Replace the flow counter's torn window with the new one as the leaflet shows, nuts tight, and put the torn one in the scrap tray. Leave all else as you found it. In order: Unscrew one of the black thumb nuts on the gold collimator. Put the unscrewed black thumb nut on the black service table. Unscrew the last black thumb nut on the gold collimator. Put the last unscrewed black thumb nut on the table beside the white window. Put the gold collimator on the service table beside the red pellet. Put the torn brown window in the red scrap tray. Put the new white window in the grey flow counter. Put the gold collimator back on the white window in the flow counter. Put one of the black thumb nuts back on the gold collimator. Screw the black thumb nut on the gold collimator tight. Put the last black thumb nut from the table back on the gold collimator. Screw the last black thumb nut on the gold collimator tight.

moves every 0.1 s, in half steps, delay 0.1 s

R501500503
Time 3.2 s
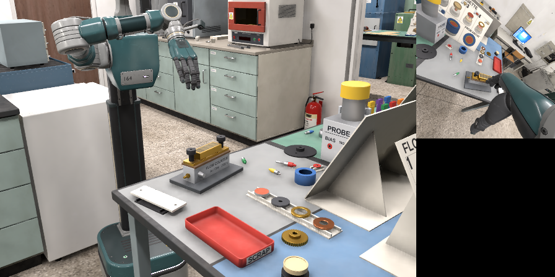C520 R480564579500600500543500410096t515488623i521606624m504606625r487607622l472604602e390526576

B502499503
B509495511
B518491521
B527486532
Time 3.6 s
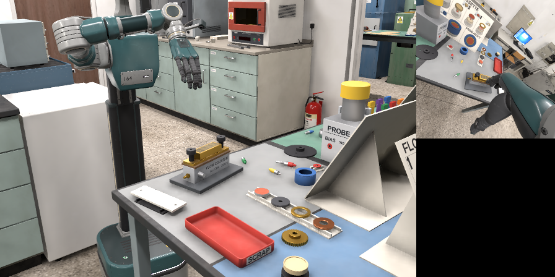C520 R482564579500600500545500411096t515488623i521606624m504606625r487607622l472604602e391526574

B534483541
B541480549
B546478554
B549476559
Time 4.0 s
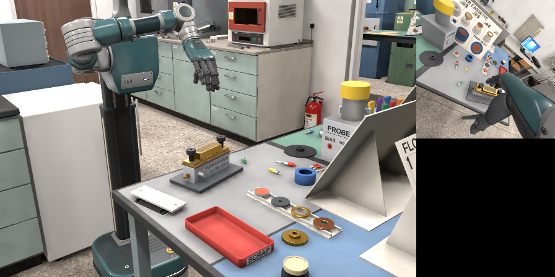C520 R495564571500600500556500417096t515488623i521606624m504606625r487607622l472604602e404526558

B551476561
B552476562
B551476560
B547477557
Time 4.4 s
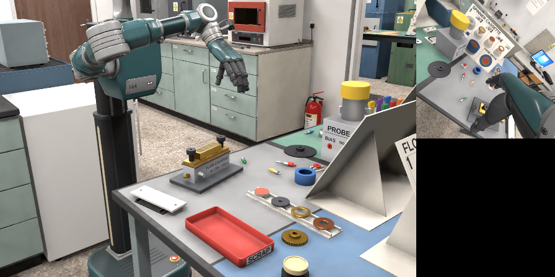C520 R516564564500600500570500429096t515488623i521606624m504606625r487607622l472604602e428526535

B542480551
B537482544
B530485536
B522489527
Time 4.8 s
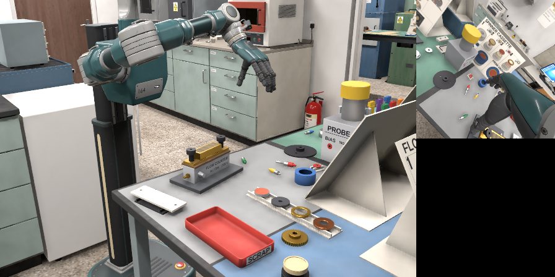C520 R533564562500600500580500440096t515488623i521606624m504606625r487607622l472604602e453526520

R498498504 B513493516
B505497506
hold
hold
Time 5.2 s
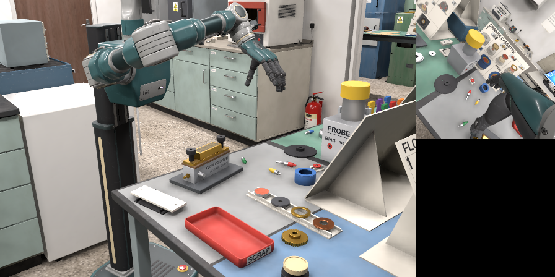C520 R538564562500600500582500443096t515488623i521606624m504606625r487607622l472604602e462525515

hold
hold
hold
hold
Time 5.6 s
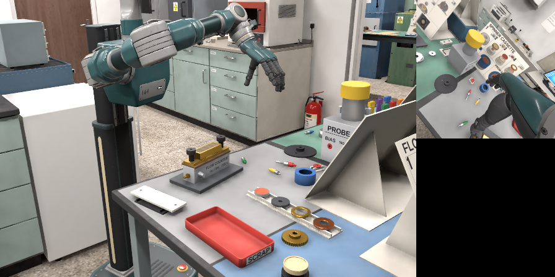C520 R538564562500600500582500443096t515488623i521606624m504606625r487607622l472604602e461526515

hold
hold
Ri499500500m500492500r500498500
Ri497500500m500470494r500475500l501490505
Ri495500500m501447474r501445484l504460505
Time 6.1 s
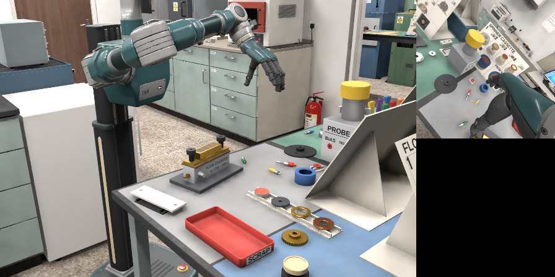C520 R538564562500600500582500443096t515488623i521606624m504601625r487605622l472604602e461526515

Ri495500500m502449453r502441459l507438483
Rm502470457r502462446l506448457
Rr501487462l503476456
Rr501499484l500498473
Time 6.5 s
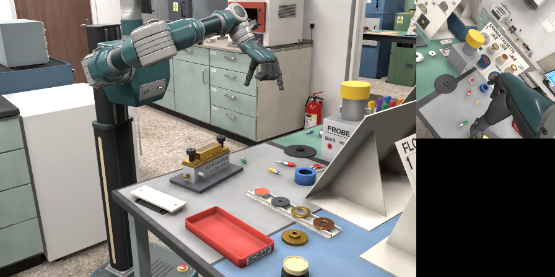C520 R538564562500600500582500443072t515488623i515605624m506544578r489540575l479538577e461526515

Rr501500496l500500493
R498500501t500502501i500492502l501500496
R491506496500506500500t500507502i500487502r500500499
R480516491500512500500t500512501i500484501l500501498
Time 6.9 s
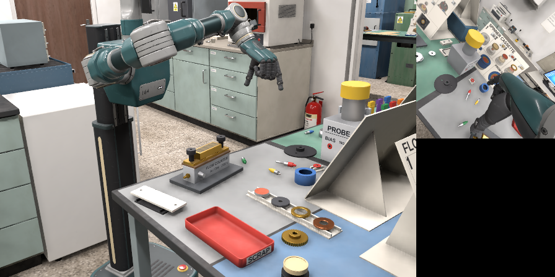C520 R538564562500600500582500443068t515489623i515601625m506543575r490540566l479538561e461526515

R469524484500522500500t500513501i500488500
R458528477500532500500t500510500i500490500
R454532474500540500500i500488500
R455536476498546501500t500503498i500489500e487482498
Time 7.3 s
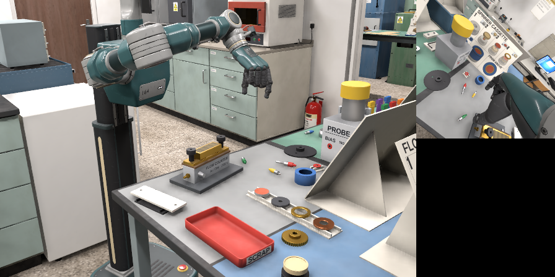C520 R532569558500600501572500431046t515503626i515586626m506543575r490540566l478539560e459527512

R456536478498548501500t500508500i500496500e488460507
R456530478498550501500t500511500i500497500e487454510
R456530475500550500500t500511500i500499500e487456513
R456530475500550500500t500501499i500495499m500500499e488458515
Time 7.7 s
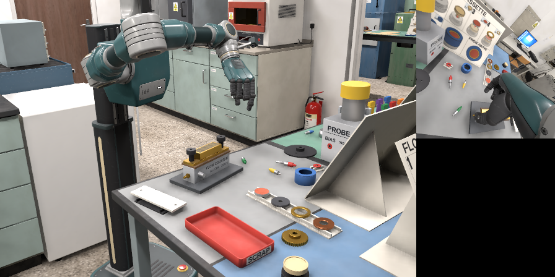C520 R521577552501600500539500408032t515512625i515576626m506543575r490540566l478539560e456521513

R454532474499548503500t501516498i502480496m500500497r500500498l501500498e489460516
R453534473499548503500t500502500i500501500m500500499r499500500l501500500e489462516
R453534473500544500500t501511499i501494499r500500499e487472510
R455532476500536500500t500496501i499511502m500500502r500500501l500500501e489490497
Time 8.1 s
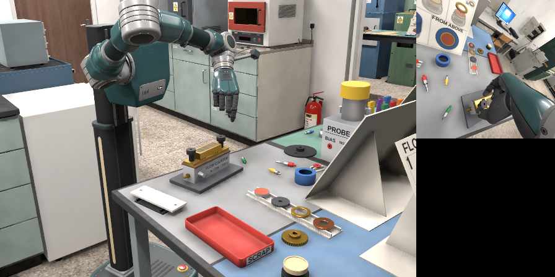C520 R511585545500600500504500400019t516522624i516568624m506543573r490540565l479539559e453512516

R462526481498526501500
R474520488499518503500t499495501i499507501
R485510495
R494502501500502500500
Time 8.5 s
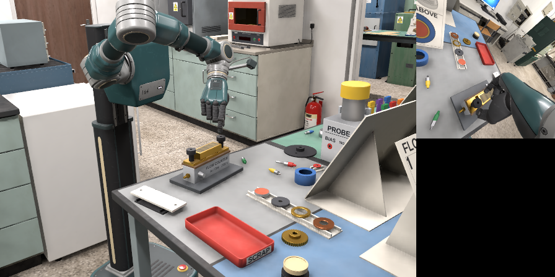C520 R503590541500600500486500401025t515519625i515575626m506543574r490540566l479539559e451511515

hold
hold
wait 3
R499498506
hold
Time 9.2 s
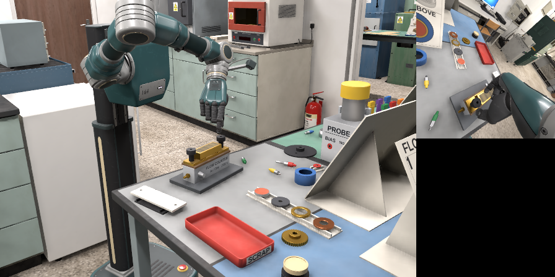C520 R503590541500600500486500401026t515519625i515575626m506543574r490540566l479539559e451511515

hold
hold
R502518503
R502534503
R502538503
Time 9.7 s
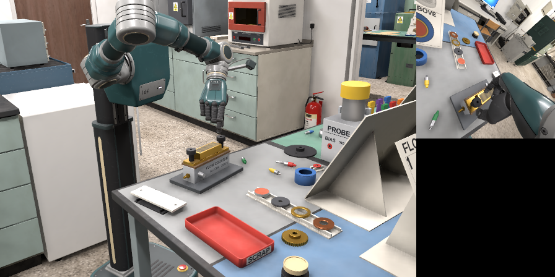C520 R503591541500600500486500401026t515519625i515575626m506543574r490540566l479539559e452512515

R500532504
R499518506
R498506504
hold
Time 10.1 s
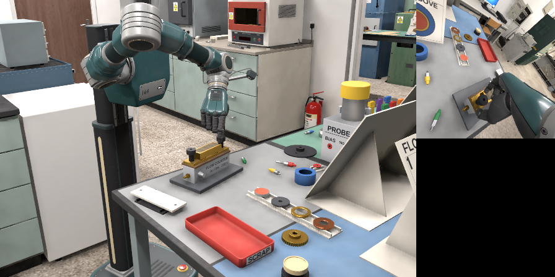C520 R504598542500600500486500401026t515519625i515575626m506543574r490540566l479539559e454516515

hold
Rt500508500i500494500
hold
Rt500508500i500494500
Rt500506500i500494500
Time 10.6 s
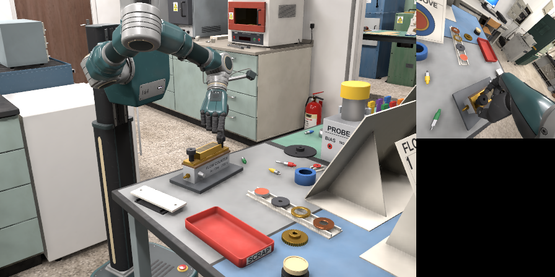C520 R503598542500600500486500401018t515524625i515571626m506543574r490540566l479539559e454516515

Rt500506500i500494500
Rt500501500i500494500
Rt500505498i500494498
Rt501514496i502486496m500500497r500500498l500500498
Rt502523492i503479492r500500497
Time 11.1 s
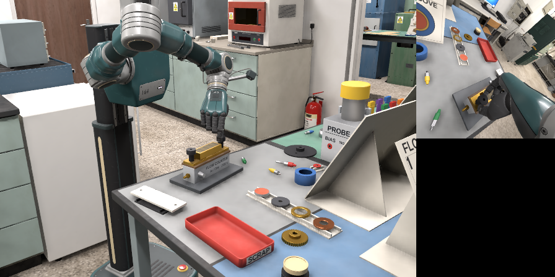C520 R503598542500600500486500401011t515528625i515566626m506543574r490540566l479539559e454516515

Rt503524492i504478492m500500497l501500497
R500498504500478500500t503524492i504477492m500500497r500500497
R501498502500440500500m500500497r500500497l501501497
R501498502500412500500m500500497e441492468
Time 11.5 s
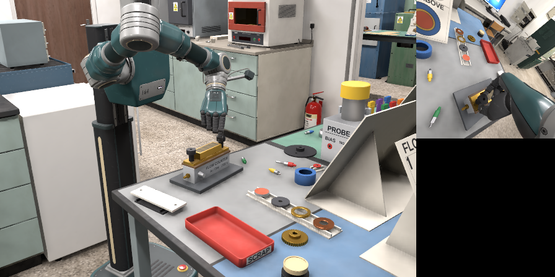C520 R503598542500600500498500400009t515530624i516565625m506544570r490540562l479539556e454516514

R502498503499402498500m500500497r500500497l500500498e426496461
R500498504499424498500m500500497l500500498
R500498504500462500500m500500497r500501497l500500498
R501498506500490500500
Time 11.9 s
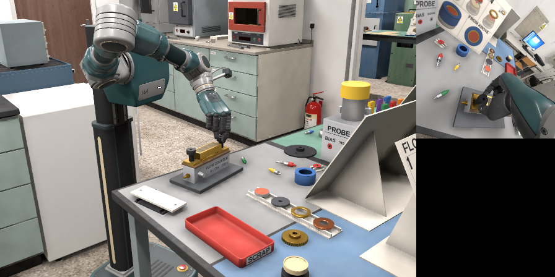C520 R503598541500600500555500416009t515530624i516565625m507544567r490540559l479540553e441515507

Rm500500497l500501498
R500498504m500501498r500501499
Rt501506498i501494498m500500502r500500501l500500501
Rt500496500i500504500m500500504r500499503l501499503
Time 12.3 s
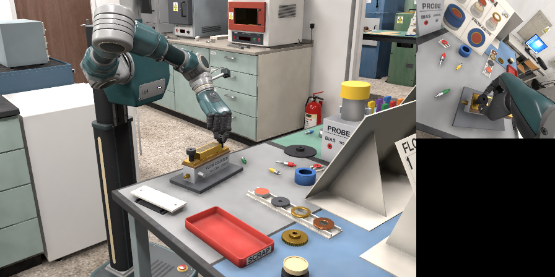C520 R503598542500600500556500417010t514530624i515565626m507544564r490541557l478541551e439515506

Rt500495500i500504500m500499505
Rt501496500r500499503l500499503
Rt502498500i499501500m500500503r500500502
Rr500500502l500500502
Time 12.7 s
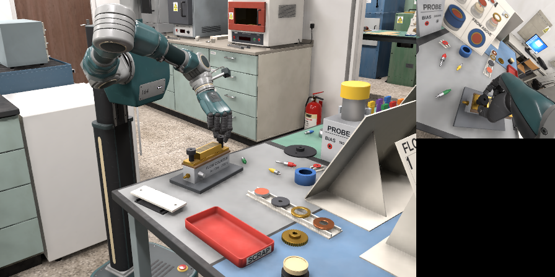C520 R504598542500600500556500417016t514525624i515570626m507543569r491540561l479539555e440515506

Rt501502500i499499500
Rt501506499i501494499m500500501r500500501l501500501
Rt501513498i502488498m500500501r500500501
Rt501516497i502484497m500500502r500500501
Rt497514497i502485497l500500501
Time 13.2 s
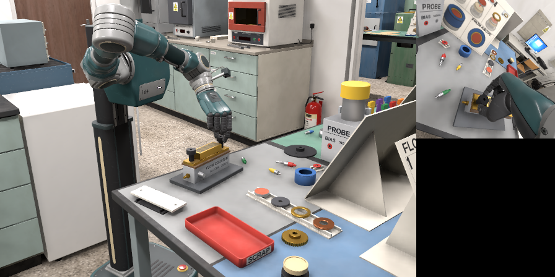C520 R504598542500600500556500417011t516529624i515567625m507543571r491540563l479539557e439515506

Rr500500501
Rt496514496i503485496
Rt497515496i505484495
Rt497516496
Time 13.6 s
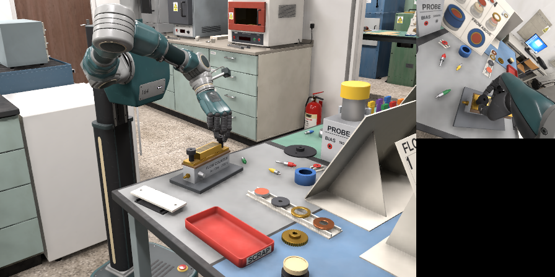C520 R504598542500600500556500417010t513530624i516566626m507543572r491540564l479539558e439515506

Rt497517497i504484496
Rt499518498i503484496
Rt501518498i502483496
Rt503517497
